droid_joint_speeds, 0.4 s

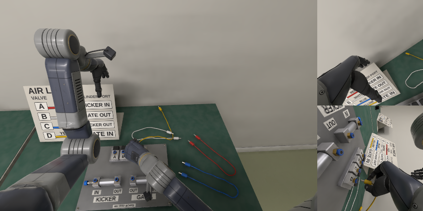R joints -17 -4 -32 106 -19 -45 -38, 408 73 101, 73 -12 -68, 23 97 7, 3, tips 15 33 124, 16 58 126, 7 44 68, -10 41 61, -21 40 55. L joints 3 57 -4 95 4 -115 3, 560 194 343, 0 0 -100, -100 0 0, 96, tips 15 12 123, 21 -106 124, 4 -106 125, -13 -107 122, -28 -104 102. Torso joints 685. Base. Camera 113 -3 695, 68 -3 -74, -5 -100 0

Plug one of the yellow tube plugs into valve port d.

[-0.02, -0.05, -0.02, -0.05, -0.23, 0.10, 0.07, 1.00, 0.002, 0.012, -0.003, 0.003, -0.012, -0.003, 0.000, 0.000, -0.006, 0.000, 0.002, -0.005, -0.001, 0.003, -0.003, 0.00, 0.00, 0.00, 0.00, 0.00, 0.00, 0.00, 0.00, 0.000, 0.000, 0.000, 0.000, 0.000, 0.000, 0.000, 0.000, 0.000, 0.000, 0.000, 0.000, 0.000, 0.000, 0.000, 0.000, 0.000, 0.000, 0.000]
